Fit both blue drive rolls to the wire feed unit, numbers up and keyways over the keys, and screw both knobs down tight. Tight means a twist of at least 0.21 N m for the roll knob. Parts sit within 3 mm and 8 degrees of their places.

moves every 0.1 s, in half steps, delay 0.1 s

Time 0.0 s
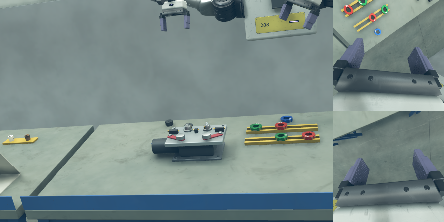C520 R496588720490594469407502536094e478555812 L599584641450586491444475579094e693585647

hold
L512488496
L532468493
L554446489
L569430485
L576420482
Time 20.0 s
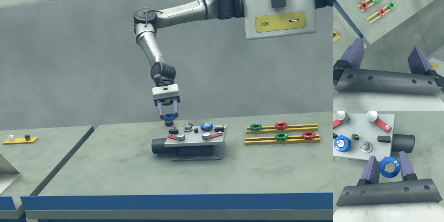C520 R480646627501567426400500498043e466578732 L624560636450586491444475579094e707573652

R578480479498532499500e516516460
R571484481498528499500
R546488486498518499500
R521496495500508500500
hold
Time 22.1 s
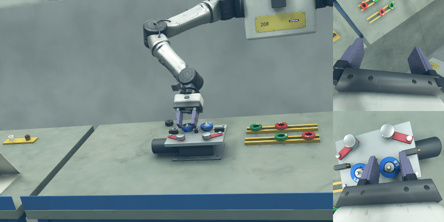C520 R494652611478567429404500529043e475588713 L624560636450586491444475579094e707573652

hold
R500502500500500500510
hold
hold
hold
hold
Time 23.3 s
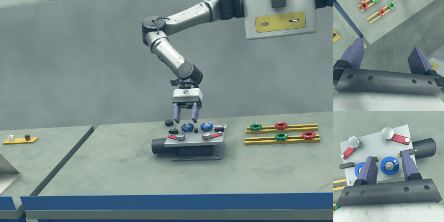C520 R493646613478569431404499529053e474584715 L624559636450586491444475579094e707573652

R472522597537490496500e471476556
R472536600537490496500e475488553 Le502496501
R475540599537490496500e479492551 Le502496501
R474540601538488495500e481496552 Le502498501
R474538601536488493500e482498554
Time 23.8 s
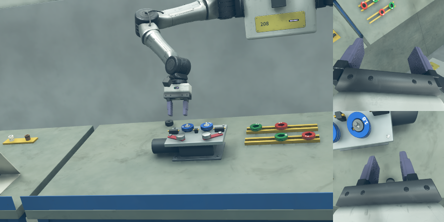C520 R486651638486588454402494519045e467578729 L624560636450586491444475579094e708573652

R472538600536488493500e485502553
R473538603536488493500e485506550
R473536603537488492500e487506547
R473536603536488491500e489508544
R476530583530490492500e493506532
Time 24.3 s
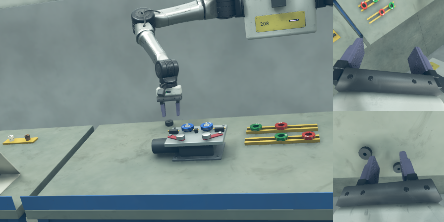C520 R479661665495599484400496507045e463579743 L624559636450586491444475579094e708572652

R485520557521494495500
R492510529511496498500
hold
R499502502
hold
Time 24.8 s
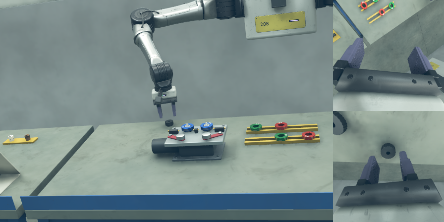C520 R476665678500600500400500501045e462580748 L624559636450586491444475579094e708573652

hold
R499518497
R499536497e504522488
R501540498
R501532498
R499524497
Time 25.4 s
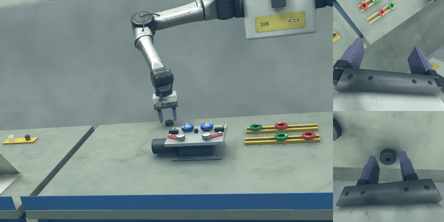C520 R476671678500600500400500501045e462583746 L624559636450586491444475579094e708573652

R500516500500500500496
R500510500
R500506500
hold
hold
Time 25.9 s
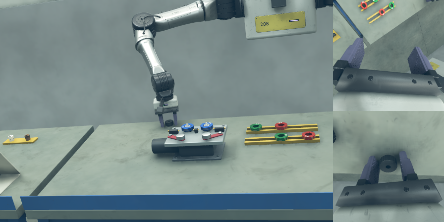C520 R476675677500600500400500501045e463584744 L624559636450586491444475579094e708573652

R500500500500500500486
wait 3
R500500500500500500492
hold
hold
R501476496500498500500
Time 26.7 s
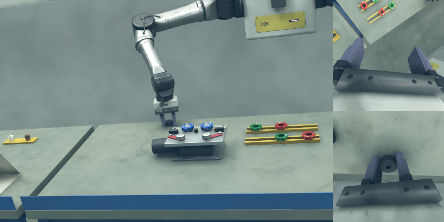C520 R476676677500600500400500501033e463584744 L624559636450586491444475579094e708573652

R505452486500494500500
R509438470500480500500
R515440454500468500500
R519446440500464500500
R519456433500462500500
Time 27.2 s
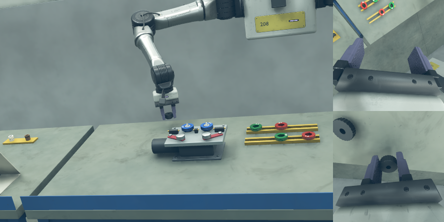C520 R478664672500600500401500487033e463581743 L624560636450586491444475579094e708573652

R520464429500462500500e517486436
R521468427500462500500e522484437
R522468425500462500500e524484437
R521470427500462500500
R521470427500464500500
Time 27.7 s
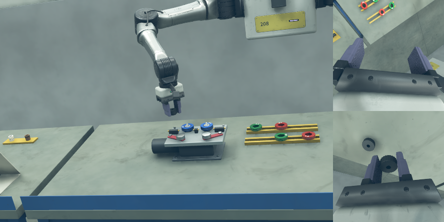C520 R483654653500600500411500454033e468578727 L624560636450586491444475579094e708573652

R523470428500464500500
R524470427500462500500
R522470425498462499500
R521472427500462500500
R522472425499462502500
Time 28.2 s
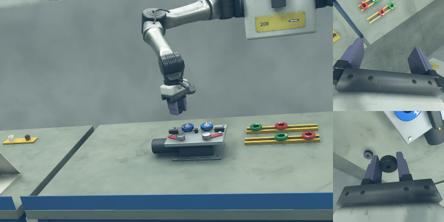C520 R489646634500600500432501427033e477576711 L624559636450586491444475579094e708573652

R523480424499462502500
R523492428500466500500
R515508450500478500500
R508516471
R501514491
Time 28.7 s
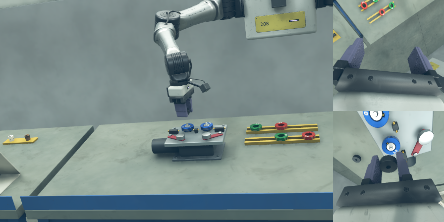C520 R495643615500600500457501410033e490579695 L624559636450586491444475579094e708573652

hold
R500500500
hold
R500502500500498500500
R500512500
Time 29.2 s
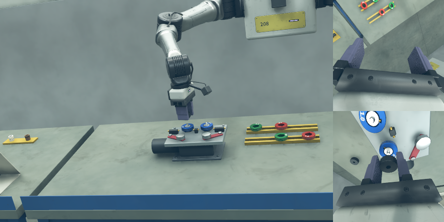C520 R495645614500600500457500410033e491580694 L624559636450586491444475579094e708573652

R500520500500500500500
R500524500
R500522500
R500516500
R498510499
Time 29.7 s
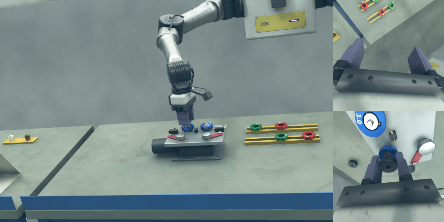C520 R495650614500600500458500409033e492582693 L624559636450586491444475579094e708573652

R498508499
R500508500
hold
hold
R498504499500544500500
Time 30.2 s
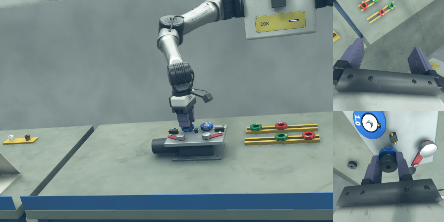C520 R495651614500600500458500409033e492583693 L624559636450586491444475579094e708573652

R498504499500588500500e503496495
R498504499500606500500
R498504499500608500500
R498504499500608500500
R498504499500608500500
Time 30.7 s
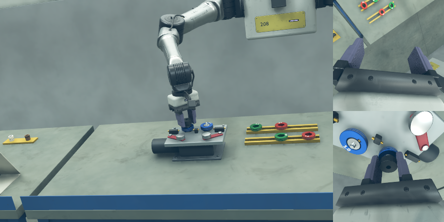C520 R495651614500600500406500466033e493582693 L624560636450586491444475579094e708573652

R498504499500608500500
R498504499500608500500e504490498
R498504499500608500500
R498504499500610500500
R498504499500610500500
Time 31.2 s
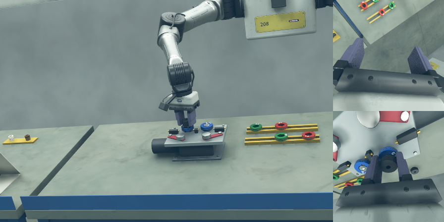C520 R495651614500600500419500558033e493580692 L624560636450586491444475579094e708573652

R498504499500610500500
R498504499500608500500
R498504499500608500500
R498504499500608500500
R498504499500608500500
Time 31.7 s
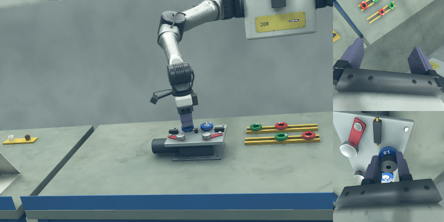C520 R495651614500600500504500600033e493579692 L624560636450586491444475579094e708573652

R498504499500608500500e506490495 Le500500500
R498504499500610500500
R498504499500610500500
R498504499500602500510
R498504499500566500508
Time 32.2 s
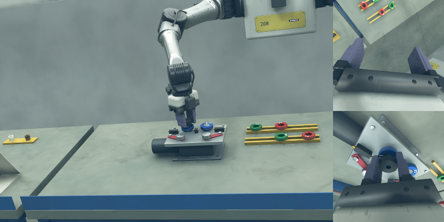C520 R495651614500600500585500553033e494577691 L624560636450586491444475579094e708573652

hold
hold
hold
hold
hold
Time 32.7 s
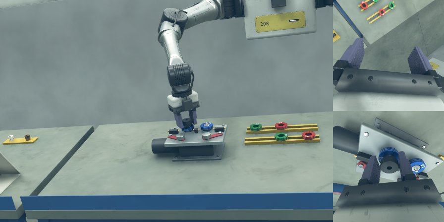C520 R495652614500600500593500536041e495577691 L624559636450586491444475579094e708573652

hold
R500500500500454500500
R500500500500408500500
R500500500500388500500
R500500500500388500500
R499500502500388500500
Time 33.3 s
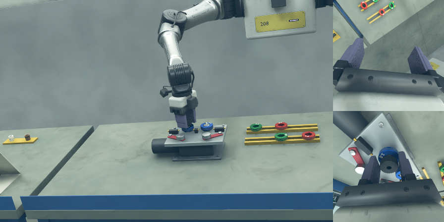C520 R495652614500600500563500578041e494578691 L624559636450586491444475579094e708573652

R500500500500388500500
R500500500500386500500
R500500500500388500500
R500500500500388500500
R500500500500388500500e500500500
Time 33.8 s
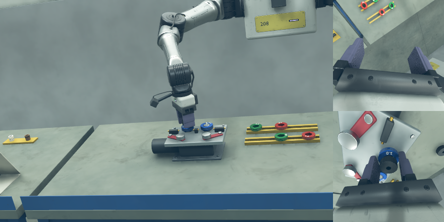C520 R495652614500600500457500590041e493580692 L624559636450586491444475579094e708573652

R500498500500386500500
R501498498500386500500
R500500500500386500500
R500500500500388500500
R500500500498388499500
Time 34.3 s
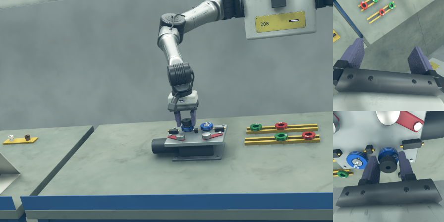C520 R495651614500600500400500508041e493582692 L624559636450586491444475579094e708573652

R500500500498388499500
R500500500500386500500
R500500500500388500500
R500500500500388500500e501496498
R499500502500388500500
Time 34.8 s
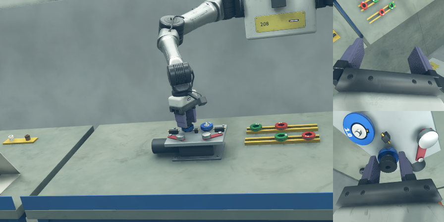C520 R495651614500600500441500419041e492583693 L624559636450586491444475579094e708573652

R500498500500386500500
R500500500500386500500
R500500500500386500500
R500500500500388500500
R500500500500388500500
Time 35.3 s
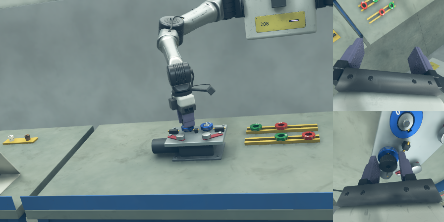C520 R495651614500600500540500408041e492584693 L624559636450586491444475579094e708573652

R500500500500388500500
R500500500500386500500
R500500500500394500500
R500500500500432500500
hold
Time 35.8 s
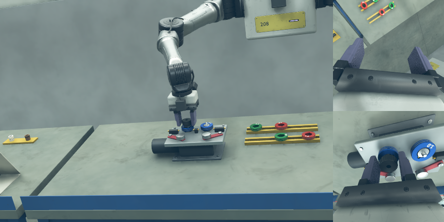C520 R495651614500600500598500482041e492585693 L624559636450586491444475579094e708573652

hold
R500500500500500500486
hold
hold
hold
hold
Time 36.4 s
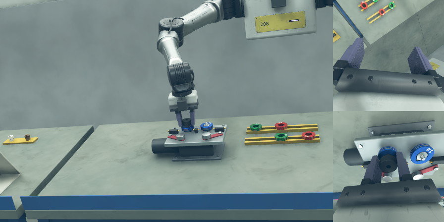C520 R495651614500600500599500486033e492585693 L624559636450586491444475579094e708573652

hold
R498500499500508500492
R498500499500548500500
R498500499500588500500e501494498
R498500499500610500500
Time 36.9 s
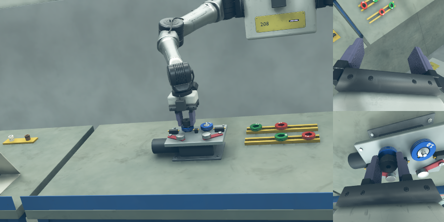C520 R495651614500600500593500464032e492585693 L624560636450586491444475579094e708573652

R500500500500614500500
R500500500500614500500
R500500500500614500500
R500500500500614500500e502488497
R500500500500614500500
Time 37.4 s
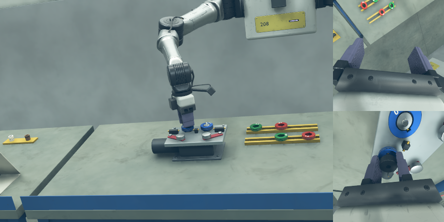C520 R495651614500600500517500401032e492584693 L624559636450586491444475579094e708573652

R498500499500614500500
R498500499500614500500
R498500499500614500500
R498500499500614500500
R498500499500614500500
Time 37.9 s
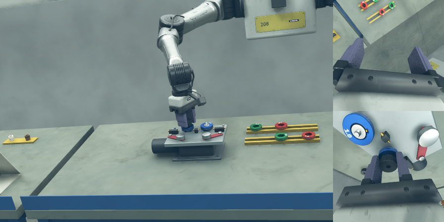C520 R495651614500600500431500428032e492582693 L624560636450586491444475579094e708573652

R498500499500614500500
R498500499500614500500
R498500499500614500500
R498500499500614500500e504488498
R498500499500614500500
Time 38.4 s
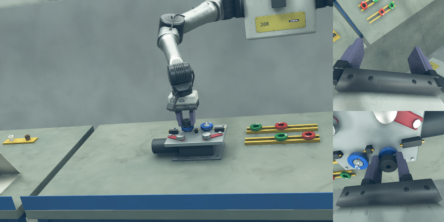C520 R495651614500600500406500533032e493582693 L624559636450586491444475579094e708573652

R498500499500614500500
R498500499500612500500
R498500499500612500500
R498500499500614500500
R498500499500614500500
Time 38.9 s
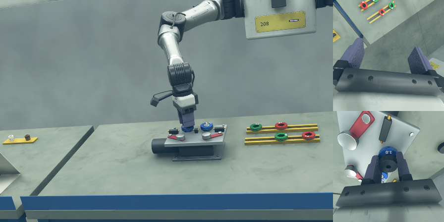C520 R495651614500600500480500598032e493580692 L624560636450586491444475579094e708573652

R498500499500614500500
R498500499499614502500e505488496 Le500500500
R498500499499614502500
R498500499500614500500
R498500499500606500510
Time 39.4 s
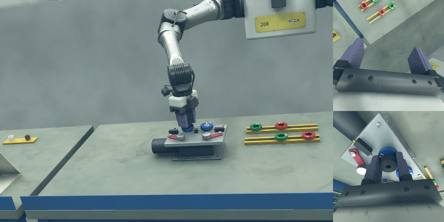C520 R495651614500600500574500567032e494578691 L624560636450586491444475579094e708573652

R498500499499568502508
R498500499499526502500
hold
hold
hold
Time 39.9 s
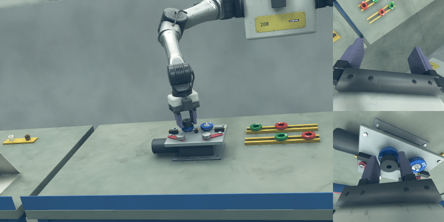C520 R495652614500600500595500531040e495577691 L624559636450586491444475579094e708573652

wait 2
R500500500500456500500
R500500500500414500500
R499500502501396498500
R499500502500394500500
R500502500500394500500
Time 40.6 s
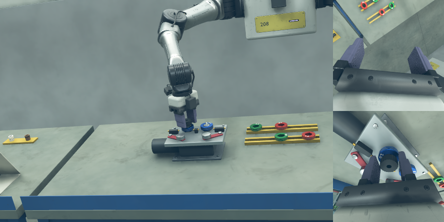C520 R495651614500600500575500566040e494578691 L624559636450586491444475579094e708573652

R500500500500394500500
R500500500500394500500e498500499
R500500500500394500500
R501500498500392500500
R500500500500394500500
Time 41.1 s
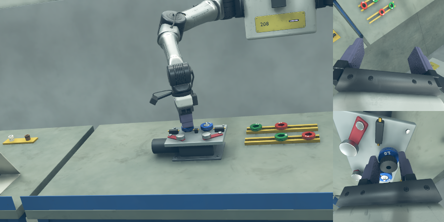C520 R495651614500600500479500598040e494579692 L624559636450586491444475579094e708573652

R499500502500394500500
R500500500500394500500
R501500498500394500500
R500500500500394500500
R502500501500394500500
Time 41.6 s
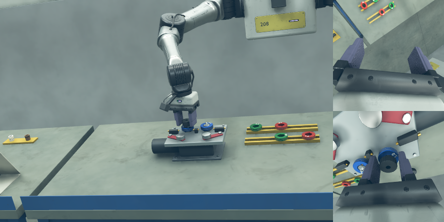C520 R495651614500600500407500537040e493582692 L624559636450586491444475579094e708573652

R500502500500394500500
R500502500500394500500
R500500500498394499500e498498499
R500498500500394500500
R498498499500394500500
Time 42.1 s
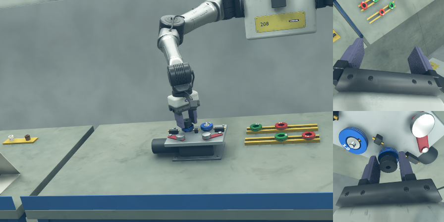C520 R495652614500600500417500444040e493583693 L624559636450586491444475579094e708573652

R500500500500394500500
R499502502500394500500
R500500500500392500500
R500500500500394500500
R500500500500394500500
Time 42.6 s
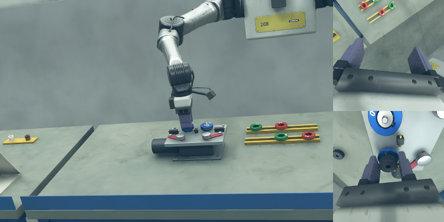C520 R495651614500600500500500400040e492584693 L624559636450586491444475579094e708573652

R500500500500394500500
R500500500500394500500
R500500500500394500500
R500500500500394500500e501496498
R500500500500402500500
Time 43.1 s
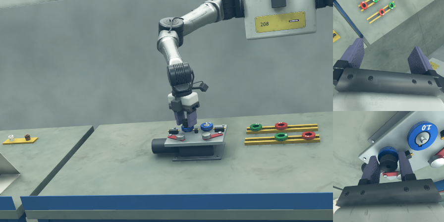C520 R495651614500600500582500443040e492585693 L624559636450586491444475579094e708573652

R500500500500436500500
R500500500
R500500500500496500500
R501500498500500500486
hold
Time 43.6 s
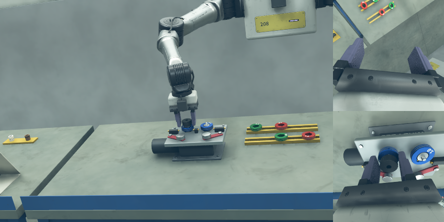C520 R495651614500600500599500487040e492585693 L624559636450586491444475579094e708573652

R500500500
hold
hold
hold
R499500502500508500492
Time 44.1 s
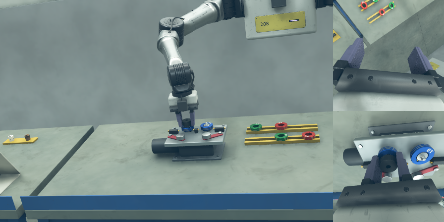C520 R495652614500600500599500487032e492585693 L624559636450586491444475579094e708573652

R499500502500546500500
R499500502500588500500
R500500500500610500500
R500500500500614500500
R500500500500614500500
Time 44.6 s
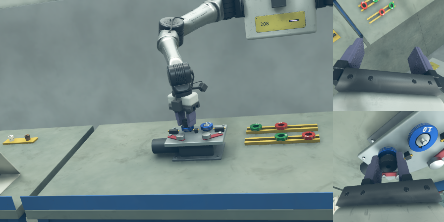C520 R495652614500600500579500439032e492585693 L624559636450586491444475579094e708573652

R500500500500614500500
R500500500500614500500
R500500500500614500500e501492498
R500500500500614500500
R501500498500614500500
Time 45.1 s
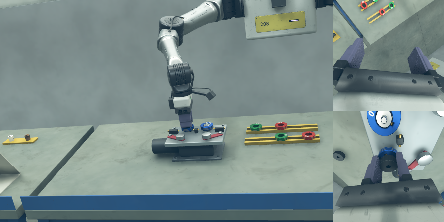C520 R495652614500600500477500403032e492584693 L624560636450586491444475579094e708573652

R501500498500614500500
R501500498500614500500
R499500497500614500500e504490498
R499500497500612500500
R499500497500614500500
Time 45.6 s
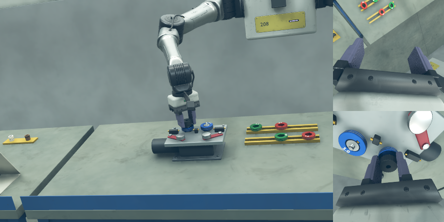C520 R495652615500600500404500470032e492582693 L624560636450586491444475579094e708573652

R499500497500614500500
R499500497500614500500
R499500497500614500500
R498500496500614500500
R497500498500614500500
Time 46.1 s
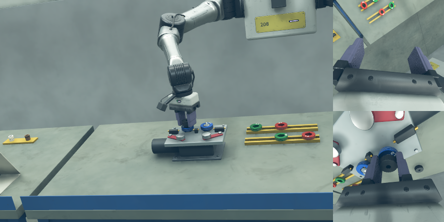C520 R495652614500600500426500567032e493581692 L624560636450586491444475579094e708573652

R497500498499614502500e503490495
R497500498499614502500
R497500498500614500500
R497500498500614500500
R498500499499614502500
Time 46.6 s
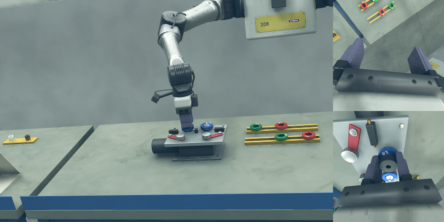C520 R495652614500600500521500598032e494579692 L624560636450586491444475579094e708573652

R497500501500614500500
R497500501500614500500
R497500501500606500510e506488495
R497500501500568500509
hold
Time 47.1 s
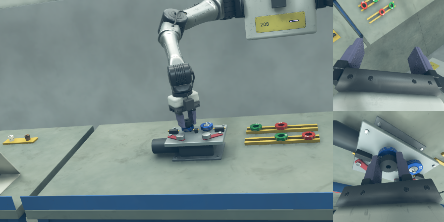C520 R495652614500600500593500537032e495577691 L624560636450586491444475579094e708573652

R497500501500504500500
R500500500
hold
hold
hold
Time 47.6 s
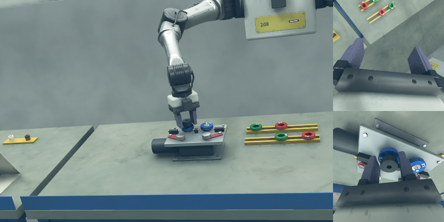C520 R495652614500600500595500532041e495577691 L624559636450586491444475579094e708573652

hold
R500500500500454500500
R500500500500408500500
R500500500500388500500
R500500500500386500500
R500500500499386502500
